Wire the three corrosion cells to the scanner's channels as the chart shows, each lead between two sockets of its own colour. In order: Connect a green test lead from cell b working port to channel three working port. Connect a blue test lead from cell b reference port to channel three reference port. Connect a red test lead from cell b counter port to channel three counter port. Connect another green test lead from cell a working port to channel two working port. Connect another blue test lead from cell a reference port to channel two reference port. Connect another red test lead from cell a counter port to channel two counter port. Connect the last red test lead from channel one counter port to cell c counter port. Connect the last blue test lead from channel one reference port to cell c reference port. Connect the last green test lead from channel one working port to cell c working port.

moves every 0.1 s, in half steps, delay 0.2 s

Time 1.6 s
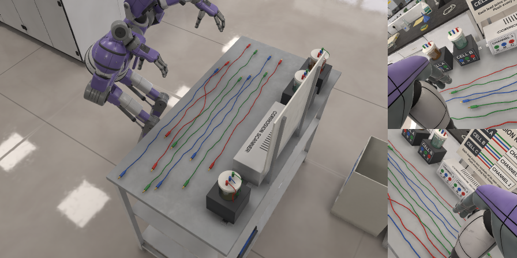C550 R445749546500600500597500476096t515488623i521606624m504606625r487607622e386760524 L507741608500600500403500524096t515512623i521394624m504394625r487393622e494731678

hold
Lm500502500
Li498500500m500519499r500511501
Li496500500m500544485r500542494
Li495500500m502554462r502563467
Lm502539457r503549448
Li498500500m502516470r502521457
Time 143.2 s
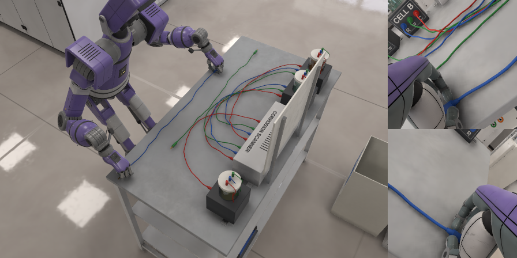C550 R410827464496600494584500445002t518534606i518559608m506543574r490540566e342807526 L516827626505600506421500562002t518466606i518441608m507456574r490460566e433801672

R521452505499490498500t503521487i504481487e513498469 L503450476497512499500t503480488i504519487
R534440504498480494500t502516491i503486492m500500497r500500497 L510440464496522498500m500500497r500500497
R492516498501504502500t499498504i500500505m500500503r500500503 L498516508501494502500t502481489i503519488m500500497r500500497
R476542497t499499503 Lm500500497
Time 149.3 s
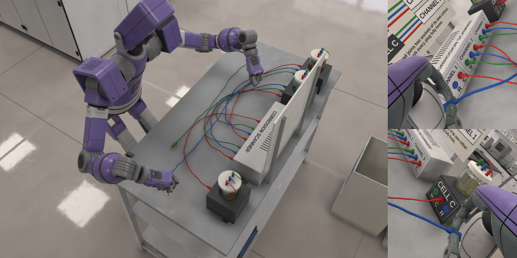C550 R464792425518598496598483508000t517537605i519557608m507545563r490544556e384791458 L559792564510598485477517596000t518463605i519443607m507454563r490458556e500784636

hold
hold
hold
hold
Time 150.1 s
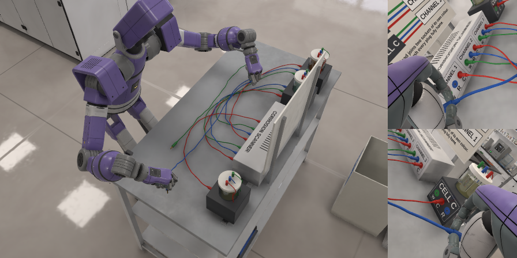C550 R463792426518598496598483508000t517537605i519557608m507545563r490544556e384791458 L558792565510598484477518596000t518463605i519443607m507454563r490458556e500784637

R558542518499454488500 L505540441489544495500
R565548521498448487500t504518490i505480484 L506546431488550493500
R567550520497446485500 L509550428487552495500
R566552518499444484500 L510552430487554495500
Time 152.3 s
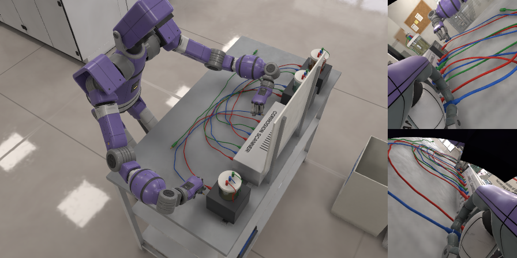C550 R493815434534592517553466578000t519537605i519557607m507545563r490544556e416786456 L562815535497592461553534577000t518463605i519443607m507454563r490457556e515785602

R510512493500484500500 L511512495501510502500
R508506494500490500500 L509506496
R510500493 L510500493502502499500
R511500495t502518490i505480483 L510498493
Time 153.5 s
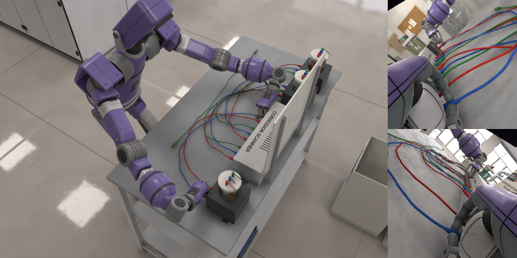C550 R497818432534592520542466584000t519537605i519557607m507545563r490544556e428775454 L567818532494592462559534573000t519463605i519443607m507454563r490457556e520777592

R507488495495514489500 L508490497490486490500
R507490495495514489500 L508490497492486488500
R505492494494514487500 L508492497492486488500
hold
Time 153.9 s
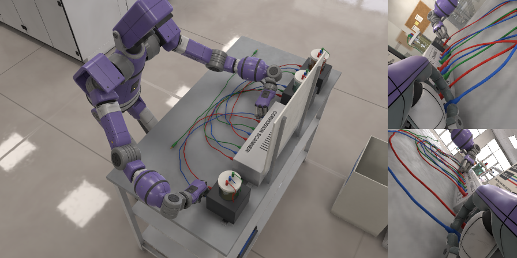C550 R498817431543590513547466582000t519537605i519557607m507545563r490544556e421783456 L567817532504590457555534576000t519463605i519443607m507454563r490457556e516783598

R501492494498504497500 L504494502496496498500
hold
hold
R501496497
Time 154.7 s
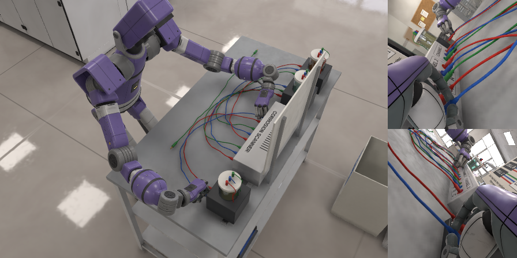C550 R499816431547588507550466580000t519536606i519557607m507545563r490544556e417787457 L568816531511588454552534578000t519463605i519443608m507454563r490457556e513787601

R501498497499502496500 L504494499497498495500
R501498497495504489500 L504494499492496488500
R502496496490506485500 L504496499489494484500
R502496496489508484500 L506496498488492482500
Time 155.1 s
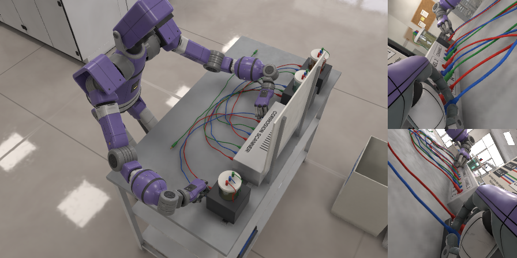C550 R499816430548587507550466580000t519536606i519557607m507545563r490544556e417787457 L568816531512588454552534578000t519463605i519443608m507454563r490457556e513787602

R504496495486508480500 L506496498486492480500
R504498495487508477500 L508496497485490479500
R504498495486510476500 L509496499483488478500
R503498493486512476500 L507496500483488478500
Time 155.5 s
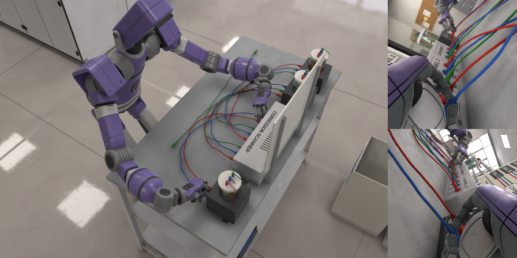C550 R499816430558581498549467580000t519536606i519557607m507545563r490544556e412792460 L568816531525582448553534578000t520463605i519443608m507454563r490457556e508792606

R504498492489508484500 L511498498489492484500
R509498492497502495500 L514498495497498495500
R514498488501500502500 L517498493501500502500
R515500487502500503500 L520498491
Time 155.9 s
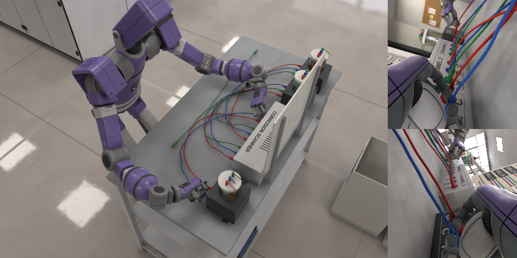C550 R500816430569572487549467580000t519536606i519557607m507545563r490544556e407798465 L569816530538572442553534578000t520463605i519443608m507454563r490457556e502797609

R514500485 L520498491t500482491i504520485
R513500487 L518498490500498500500
R514500485 L519498492
R518500483 L520498491500498500500
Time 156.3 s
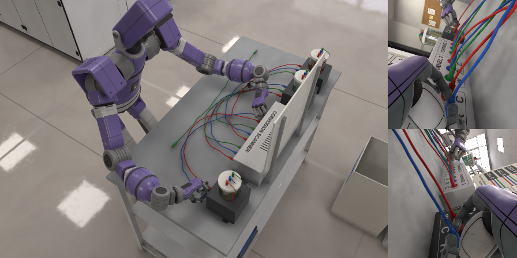C550 R501816429568573489549467581000t519536606i519557606m507545563r490544556e409796464 L570816529537573442553534577000t520463604i519443607m507454563r490457556e504796607

Rt501521486i504481488 L522498490t500481488i504519486
R516500484
hold
Rt500518490i504480486
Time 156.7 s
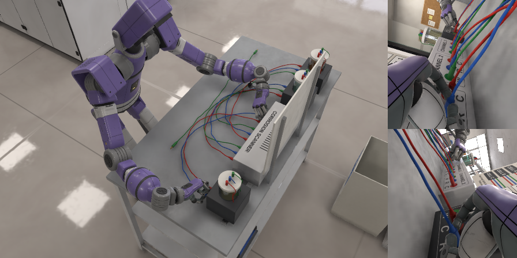C550 R502816429567573489549467581000t520536605i519557606m507545563r490544556e410796463 L571816529537573443554534577000t520463604i519443607m507454563r490457556e505795606

hold
hold
Re493484483
Re482478474
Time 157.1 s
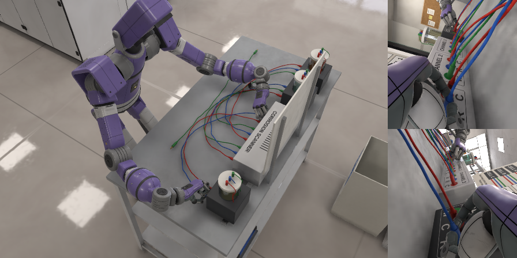C550 R502816428568573489549467581000t521538603i519557607m507545563r490544556e411796463 L571816529537573442554534577000t520462603i519443606m507454563r490457556e505795606

Re482474471
Re487476475
hold
hold
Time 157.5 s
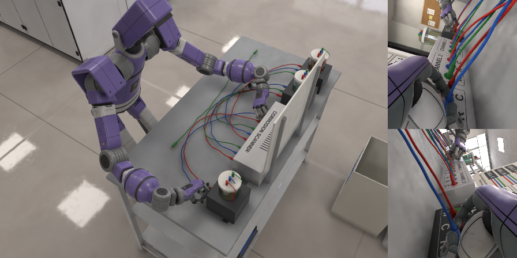C550 R502816428568573489549467581000t521538603i519557607m507545563r490543556e406793460 L571816529538573442554534577000t520462603i519443606m507454563r490457556e505795606

R510496490i504481487 L514496493t501484492i504518489
R504496495503502501500t500508496i502490495 L508494497t500492496i502509495
R498494501t500499500i500499500 L501494502t500501500i500501500
R497494502i499500500 L499494503i500499500
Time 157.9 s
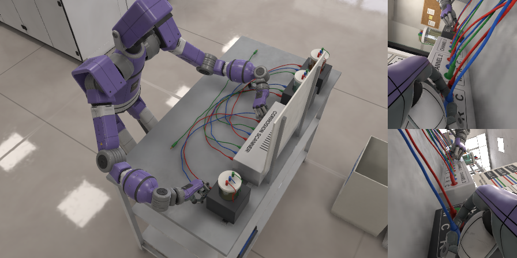C550 R502816428568573488549467581000t521538603i519557607m507545563r490544556e405792458 L571816529538572442554534577000t520462603i519443606m507454563r490457556e505795606

R495494503t500499499i499501499 L498490504t500501500
R492484506t500499500i500502499 L492478506t500501500i500499499
R488472508501502502500t500498500i500502499 L484464511499500503500t499503499i499498499
R482464512506516505500t498494502i499505500m500499505r500498504 L472452519501494504500t498505501i499495500m500501505r500502504
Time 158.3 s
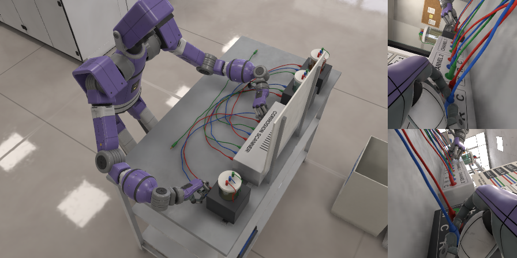C550 R501815428568573489550466580001t521536604i519559608m507545563r490544556e403792458 L571815529538573443553534578001t521464604i519441608m507454563r490457556e504796607

R479460515512530511500t497493502m500499506r500499505 L464446529503486508500t498505502m500501506r500503506
R472462516516540513500t497497501i499503500m499500507r500499505 L465450555505472514500t498503502m500500506r500503507
R470462520516544513500m499500506r500499505 L476458582506462520500i500499501m499500505r500501506
R466468525517544515500t499501500m500500505r500499504 L498474606507454524500m499501505
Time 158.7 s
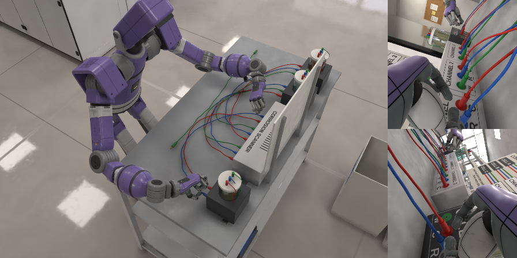C550 R498809431563576485560465572009t520530606i518564608m507543567r490542559e396792458 L566806534538574445548535581008t519469605i518437607m507456567r490459559e502796614

R465474527519544514500r500499504 L519486616508452526500
R464480529519546514500r500499502 L529494621508450526500r500500501
R464486532519544514500m500500501 L534498620508452526500m500500501
R462492533520546515500 L537502620508450526500
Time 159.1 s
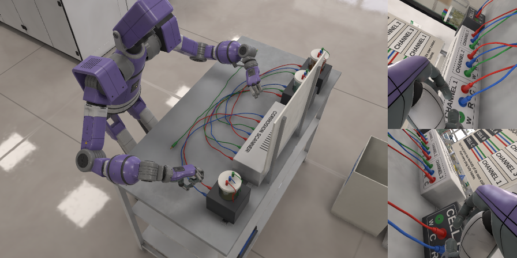C550 R490802435547585476583466544010t518529606i518565608m506543573r490541565e383791458 L565800555540584463514535593009t518470606i518436608m506456573r490460565e494794632

R462498533519546516500 L538504619510450525500e489478537
R463500535517546515500 L542504621510450525500e494476531
R464504537517546515500 L542506621510450525500e501472526
R470510538519546516500 L543510619511450526500
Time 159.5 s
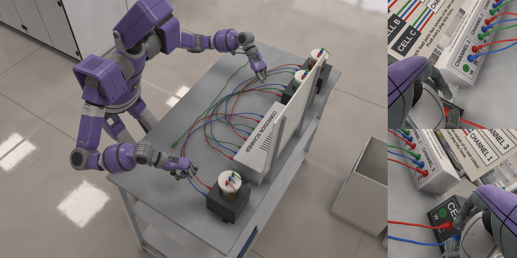C550 R481800442530592475595472510010t518529606i518565608m506543574r490540566e377792461 L572801582534592482473528592009t518470606i518436608m506457574r490460566e490789642

R478518542519544516500 L544516613510450525500
R489522544519546516500 L544520606509452523500
R499526542519544516500 L539524592508460522500
R510528539519544516500 L535526576507466517500
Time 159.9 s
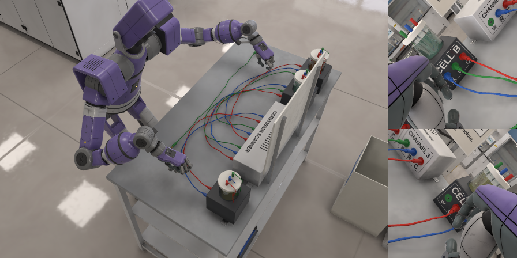C550 R474803451512597481595483474010t518529606i518565608m506543574r490540566e380797465 L581803608519598498437514577009t518470606i518436608m506457574r490460566e491782647

R515526536516540516500 L530526557506472513500
R510516522508524509500 L516518530505484507500
hold
hold
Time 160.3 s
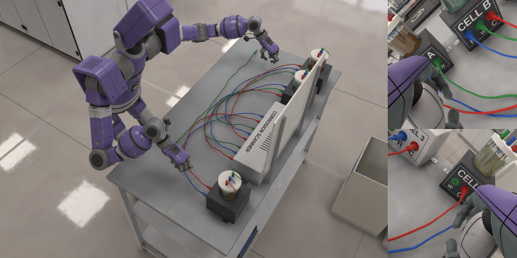C550 R475808459497600492583498444010t518529606i518565608m506543574r490540566e394803470 L588808625506600505419502558009t518470606i518436608m506457574r490460566e496777648

R500500500
hold
hold
hold
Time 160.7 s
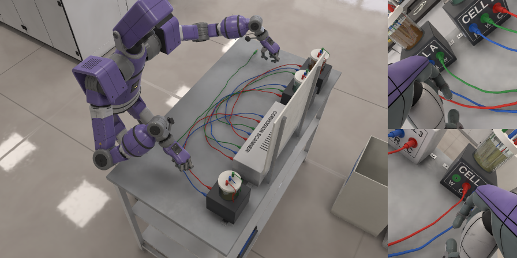C550 R475809460496600493581499441010t518529606i518565608m506543574r490540566e396803470 L588809626505600506417500556009t518470606i518436608m506457574r490460566e496776648

R501502502
hold
hold
hold
B497502500
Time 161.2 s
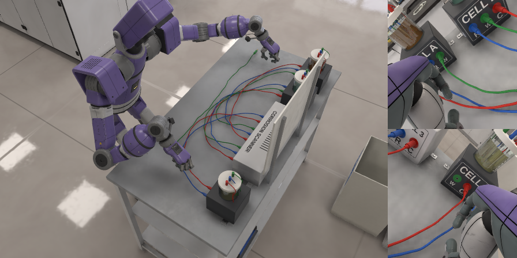C550 R475809460496600493581499441010t518529606i518565608m506543574r490540566e396803470 L588809626505600506417500556009t518470606i518436608m506457574r490460566e496776648

B489507500
B478515500
R497496507500500500500 B468523500
R499496506 B459529500
B454532500
